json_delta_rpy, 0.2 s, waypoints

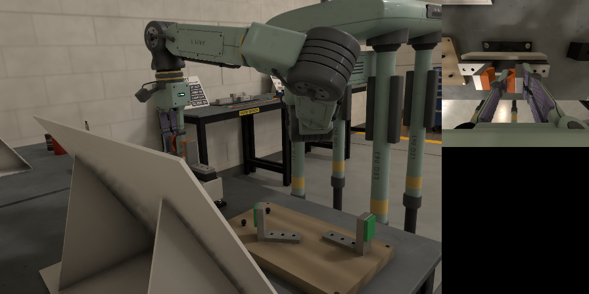R 570 -129 145, 0 0 -100, 4 -100 0, 23. Base. Camera 934 523 315, -59 -77 -24, -78 62 -7

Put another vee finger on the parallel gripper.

{"arm": {"position": {"x": 0.0, "y": 0.1, "z": -2.3}, "grip": 0.09}, "base": {"forward": -0.1, "left": 0.1, "turn_left": 0.0}}
